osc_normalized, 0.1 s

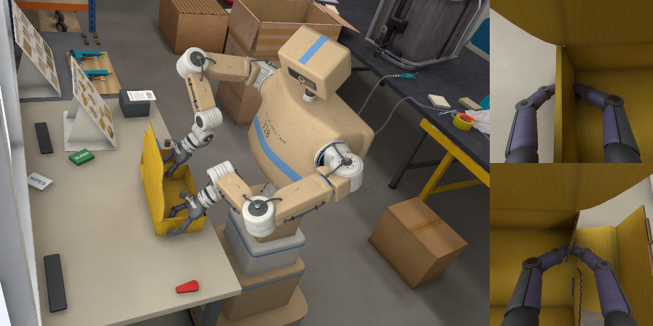R 438 -169 851, 60 -5 -80, -9 -100 0, 0, tips 0 -10 145, 0 3 145. L 473 69 830, 69 -5 -72, -10 -100 -2, 16, tips 0 10 142, 0 -22 145. Base. Camera 862 961 1942, -44 -64 -62, -89 41 21

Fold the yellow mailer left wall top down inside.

[0.000, 0.000, 0.000, 0.000, 0.000, 0.000, 1.00, 0.000, 0.000, 0.000, 0.000, 0.000, 0.000, -0.003, -0.007, -0.002, 0.013, 0.027, -0.004, -0.54, 0.000, 0.114, -0.009, 0.000, -0.111, -0.009, 0.000, 0.000, 0.000]
